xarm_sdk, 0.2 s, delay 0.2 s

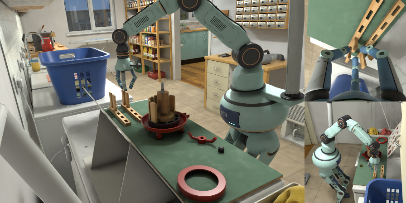R 520 -238 139, -1 0 -100, 100 7 -1, 28, tips 0 -22 147, 19 11 146, -19 11 147. Base. Camera 809 881 473, -33 -88 -34, -93 37 -6
arm.set_servo_cartesian([520.0, -238.4, 138.8, -179.7, -0.1, 94.3])
arm.set_gripper_position(167)
arm.move_thumb(0.0, -22.4, 146.8)
arm.move_index(19.1, 10.7, 146.4)
arm.move_middle(-18.6, 10.8, 146.8)
base.move(0.0, 0.0, 0.0)

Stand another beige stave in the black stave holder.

arm.set_servo_cartesian([522.1, -240.1, 131.2, -180.0, 0.3, 94.3])
arm.set_gripper_position(163)
arm.move_thumb(0.0, -22.1, 146.0)
arm.move_index(18.6, 10.7, 146.3)
arm.move_middle(-18.2, 10.9, 146.2)
base.move(0.1, 0.0, 0.0)
